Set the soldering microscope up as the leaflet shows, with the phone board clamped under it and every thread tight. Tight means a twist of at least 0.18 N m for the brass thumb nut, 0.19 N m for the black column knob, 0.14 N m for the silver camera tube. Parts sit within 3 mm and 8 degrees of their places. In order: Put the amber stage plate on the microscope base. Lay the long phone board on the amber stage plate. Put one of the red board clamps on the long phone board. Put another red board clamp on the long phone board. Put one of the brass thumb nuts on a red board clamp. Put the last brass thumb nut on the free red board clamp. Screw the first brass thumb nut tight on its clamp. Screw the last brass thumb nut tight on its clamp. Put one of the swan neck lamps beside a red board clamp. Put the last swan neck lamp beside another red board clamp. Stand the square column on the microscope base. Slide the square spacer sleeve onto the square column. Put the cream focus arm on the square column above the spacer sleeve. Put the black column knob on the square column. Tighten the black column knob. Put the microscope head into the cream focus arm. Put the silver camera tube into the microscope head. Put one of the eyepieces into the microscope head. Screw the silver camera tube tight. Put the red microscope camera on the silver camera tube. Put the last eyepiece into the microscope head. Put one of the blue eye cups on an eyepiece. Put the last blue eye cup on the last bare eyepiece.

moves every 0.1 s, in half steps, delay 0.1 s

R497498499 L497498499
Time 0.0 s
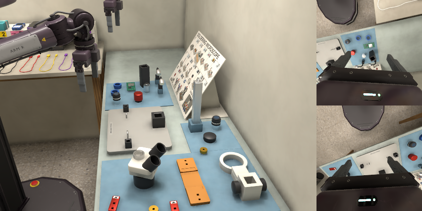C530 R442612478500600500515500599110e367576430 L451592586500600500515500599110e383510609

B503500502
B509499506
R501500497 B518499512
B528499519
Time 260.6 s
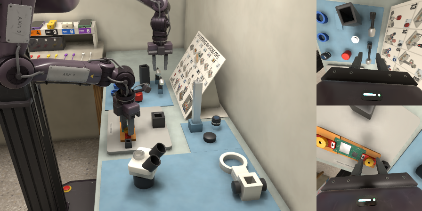C530 R473658470499600500560501420038e407573420 L504636567500600500599500514040e443537597

R498498497500466500500
R498498497500448500500
R498500497502442499500
R499500498502440499500
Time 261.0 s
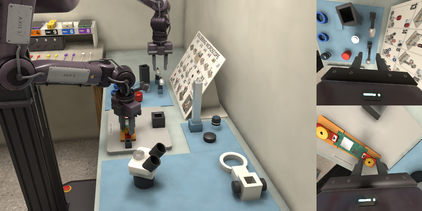C530 R473658470499600500584500445038e409573416 L504636567500600500599500514040e443537597

R499500498500440500500
R499498498500440500500
R499498498500440500500
R499500498501442502500
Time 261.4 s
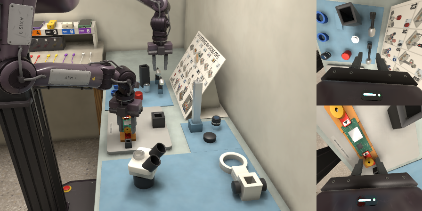C530 R473658470500600499599500484038e412573411 L504636567500600500599500514040e443537597

R499500498501442502500
R499500498500440500500
R499498498500440500500
R499498498500442500500
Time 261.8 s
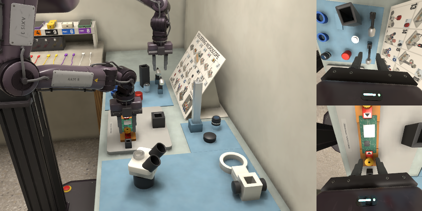C530 R473658470500600499595501530038e415573407 L504636567500600500599500514040e443537597

R499500498500442500500
R497500499501442502500
R499498498501440502500
R499498498502440499500
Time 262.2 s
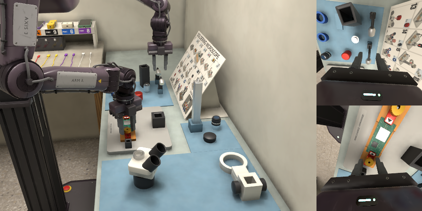C530 R473658470500600499572501569038e419573405 L504636567500600500599500514040e443537597

R499500498502442499500
R499500498500442500500
R497500499500440500500
R499500498500440500500
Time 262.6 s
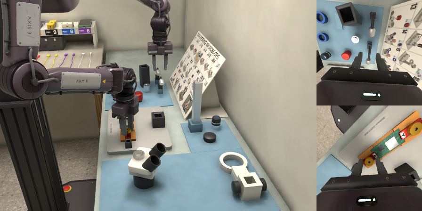C530 R473658470501600499527501596038e424573401 L504636567500600500599500514040e443537597

R499500498500442500500
R499498498501442502500
R499498496501442502500
R499500498500440500500
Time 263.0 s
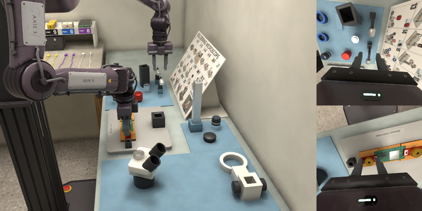C530 R473658470501600500482500598038e429573399 L504636567500600500599500514040e443537597

R497500499500440500500
R500498500500442500500
R500498500500452500500
R499500498500474500500
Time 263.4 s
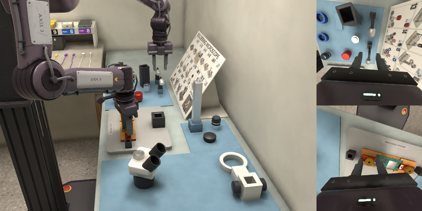C530 R473658470501600500445501584038e436572398 L504636567500600500599500514040e443537597

hold
hold
hold
hold
hold
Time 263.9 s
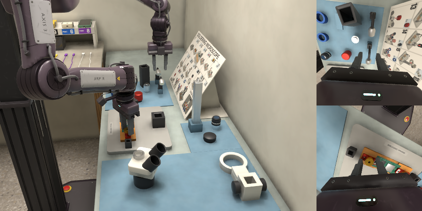C530 R473658470501600500440501580038e436572398 L504636567500600500599500514040e443537597

hold
R499500498500500500493
hold
R499498498
R497498499500500500504
R496500498500500500493
R498500497
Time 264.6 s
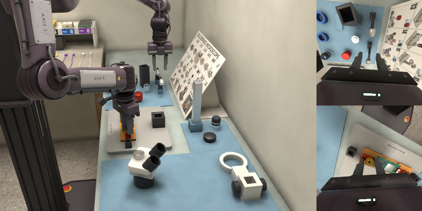C530 R473658470501600500440501580031e436572398 L504636567500600500599500514040e443537597

hold
R499498498500500500504
hold
R499500498500500500493
